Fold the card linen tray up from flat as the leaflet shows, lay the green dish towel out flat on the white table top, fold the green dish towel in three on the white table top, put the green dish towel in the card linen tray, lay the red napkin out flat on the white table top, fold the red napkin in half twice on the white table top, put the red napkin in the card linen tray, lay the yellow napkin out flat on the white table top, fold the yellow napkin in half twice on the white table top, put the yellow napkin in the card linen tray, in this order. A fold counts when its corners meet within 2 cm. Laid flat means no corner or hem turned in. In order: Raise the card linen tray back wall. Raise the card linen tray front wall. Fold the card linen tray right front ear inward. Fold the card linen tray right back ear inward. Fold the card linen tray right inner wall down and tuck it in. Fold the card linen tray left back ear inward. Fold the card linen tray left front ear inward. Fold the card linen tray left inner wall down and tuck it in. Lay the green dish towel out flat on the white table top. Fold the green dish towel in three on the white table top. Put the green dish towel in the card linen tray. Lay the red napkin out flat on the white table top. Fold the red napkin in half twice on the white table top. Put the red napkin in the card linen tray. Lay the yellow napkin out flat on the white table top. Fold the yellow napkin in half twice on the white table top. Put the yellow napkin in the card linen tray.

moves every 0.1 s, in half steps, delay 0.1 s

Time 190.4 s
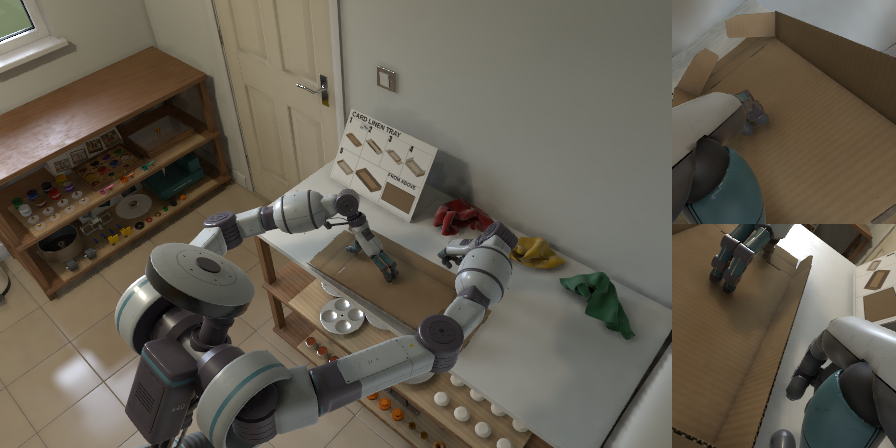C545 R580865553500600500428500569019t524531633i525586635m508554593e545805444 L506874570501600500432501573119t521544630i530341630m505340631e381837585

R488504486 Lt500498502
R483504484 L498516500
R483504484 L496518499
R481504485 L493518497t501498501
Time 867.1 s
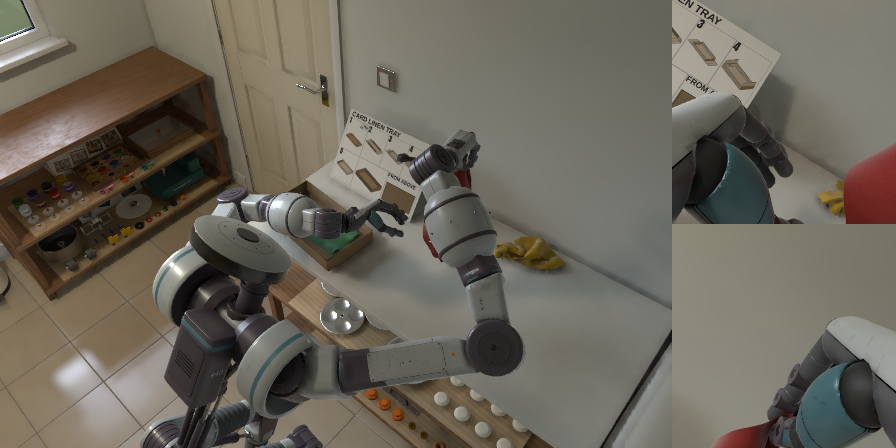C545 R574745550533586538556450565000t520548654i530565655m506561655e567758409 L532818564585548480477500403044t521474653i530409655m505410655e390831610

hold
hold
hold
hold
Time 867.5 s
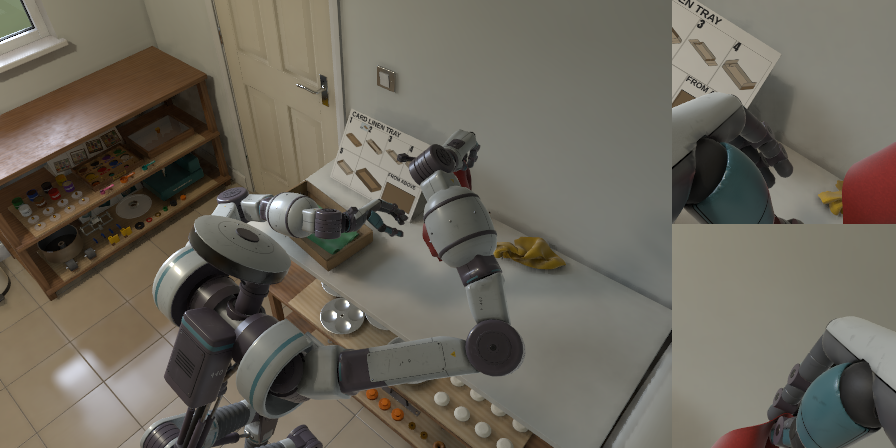C545 R574745550533586538556450565000t520548654i530565655m506561655e567758409 L532818564585548480477500403044t521474653i530409655m505410655e390831610

hold
hold
hold
hold
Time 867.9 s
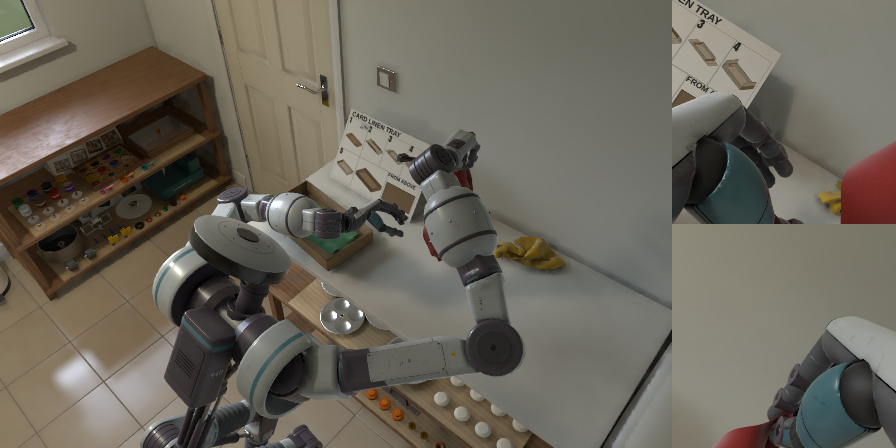C545 R574745550533586538556450565000t520548654i530565655m506561655e567758409 L532818564585548480477500403044t521474653i530409655m505410655e390831610

hold
hold
R500502498500492500500
R502504498498486500500
R505504495498482502500
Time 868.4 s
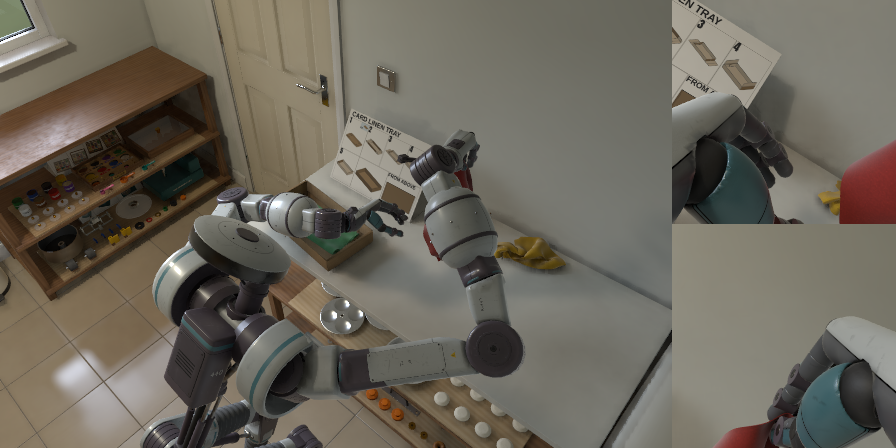C545 R573745550532587539554450567000t520548654i530565655m506561655e567758409 L531818564585548480477500403044t521474653i530409655m506410655e390831610

R505502495498482502500 L500500500
R503502495500482502500
R500504498500480500500
R501506496498478500500
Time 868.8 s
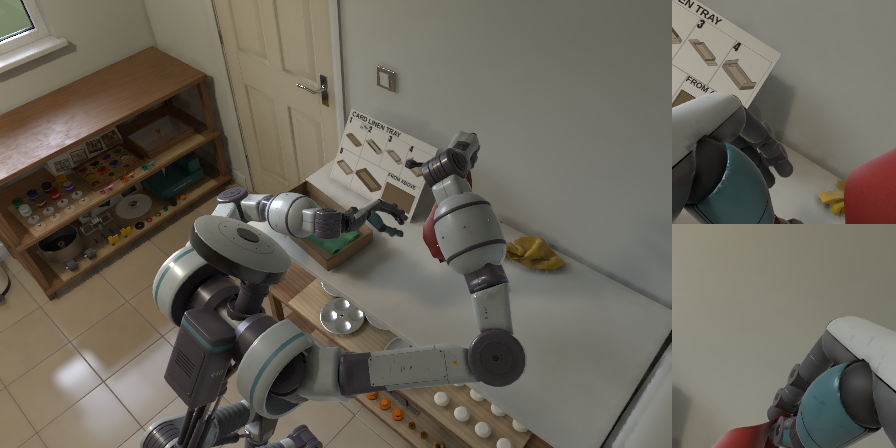C545 R574746550526587541546451574000t520548654i530565655m506561655e568761405 L532818564585548480477500403044t521474653i530409655m505410655e390831610

R503506495498478502500
R503504495498476502500
R504504497498476502500
R501504496498474502500e500512490
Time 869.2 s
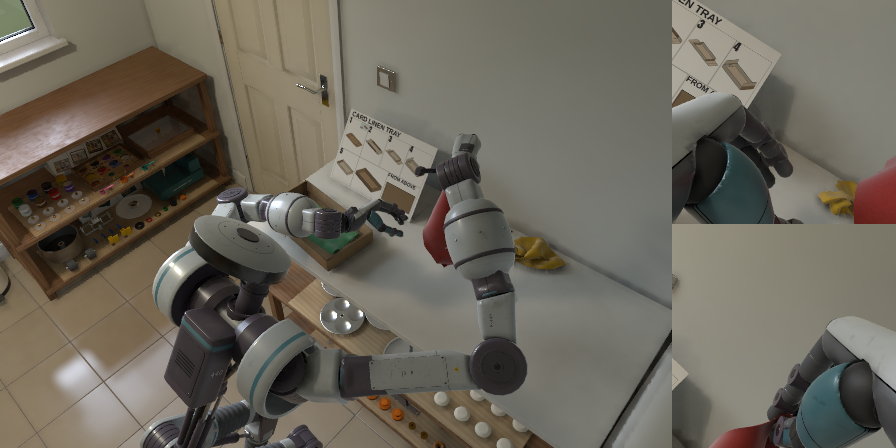C545 R574747549519588544533452582000t520548654i530564655m506561655e569765403 L532818564585548480477500403044t521474653i530409655m505410655e390831610

R503506495498472502500e501512492
R503506495498472500500
R504506497498470500500
R502508498496470501500
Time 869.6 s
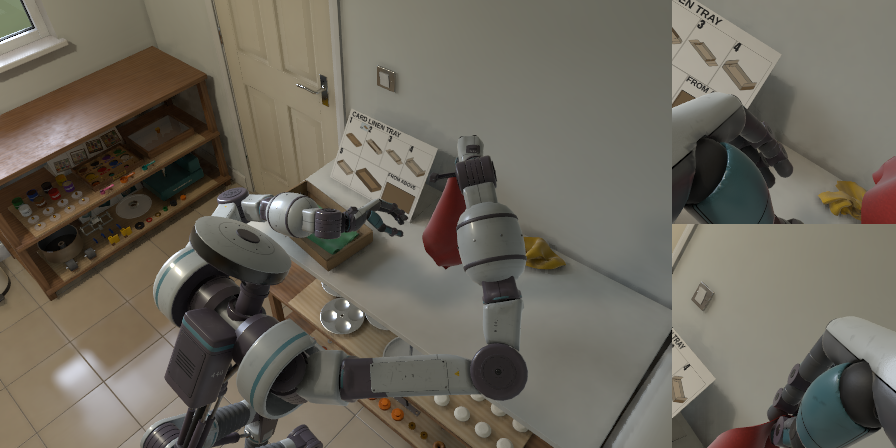C545 R574748548510589545517454587000t520548654i530564655m506561655e569768401 L531818564585548480477500403044t521474653i530409655m506410655e390832610

R502506498496468503500
R501506496496468503500
R503508495496468501500
R504506497498470500500
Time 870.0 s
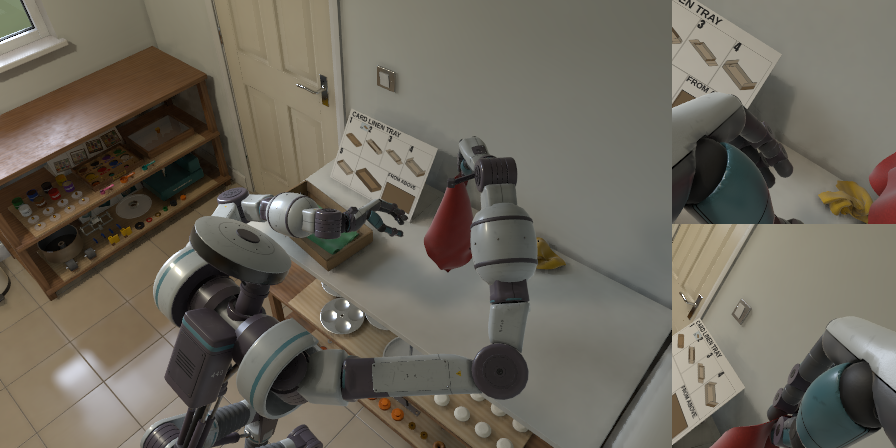C545 R574749547499590544497456590000t520548654i530564655m506561655e570772404 L531818564585548480477500403044t521474653i530409655m505410655e390832610

R504506497498470500500e506512525
R502506498496468501500e505508530
R504506497496470501500e503504532
R504510499496472501500
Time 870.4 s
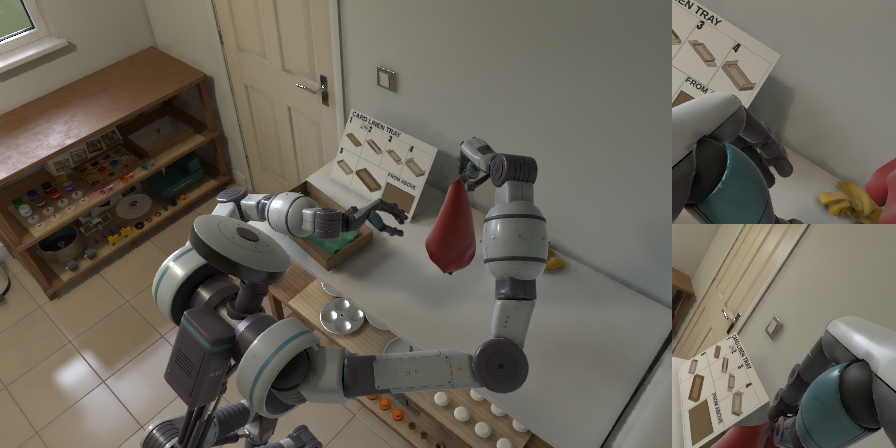C545 R574750546490590541477457587000t520548654i530564655m506561655e572774409 L532818564585548480477500403044t521474653i530409655m505410655e390831610

R504504499496472499500
R502502500496472499500
R500506498496474499500
R500506498498476498500
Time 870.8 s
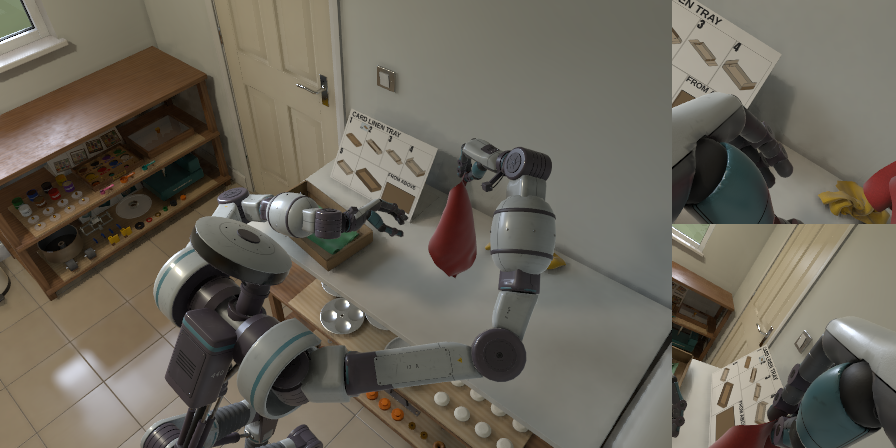C545 R574752546483591537460460582000t519548654i530564655m506561655e572776417 L532818564585548480477500403044t521474653i530409655m506410655e391832610

R500504500498478500500
R502506500496480501500
R502504500496480499500
R502504500498480498500e498492529
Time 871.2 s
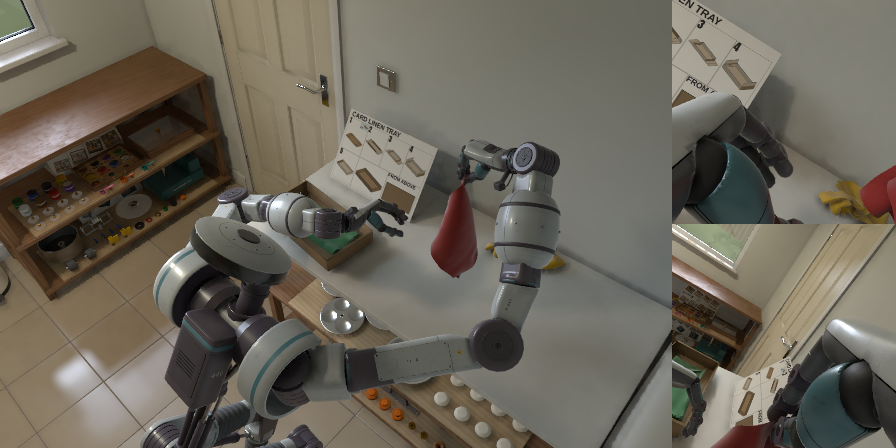C545 R574753546478592532447461575000t519548654i530564655m506561655e572777424 L532818564585548480477500403044t521474653i530409655m506410655e390832610

R500504500498482498500 Le496496499
R500502500498482498500
R502508500498484500500
R500498502498490500500e496490515
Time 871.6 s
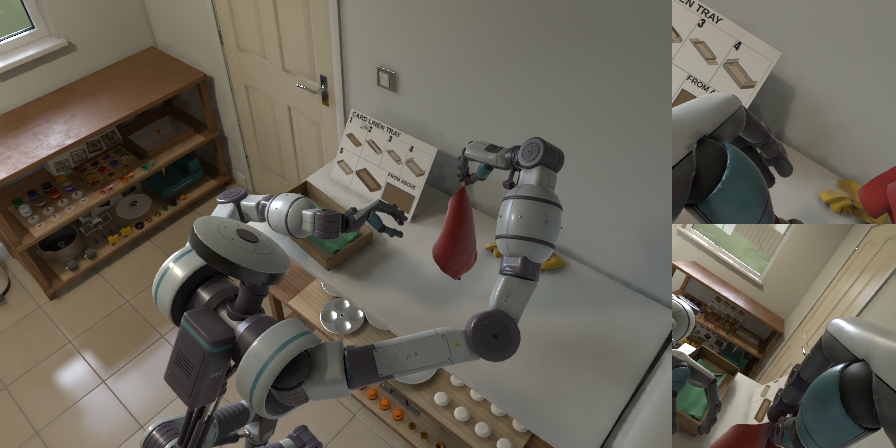C545 R574754545475593528437462568000t519548654i530564655m506561655e572777430 L531819564585548480477500403044t521474653i530409655m506410655e390832610

hold
R498498498
hold
hold
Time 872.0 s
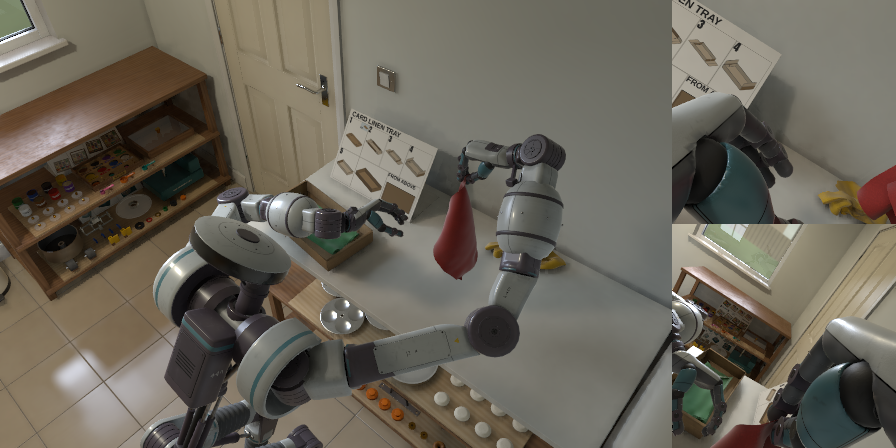C545 R574754545474593527435463566000t519548654i530564655m506561655e572775432 L531818564585548480477500403044t521474653i530409655m506410655e390832610

hold
hold
hold
hold
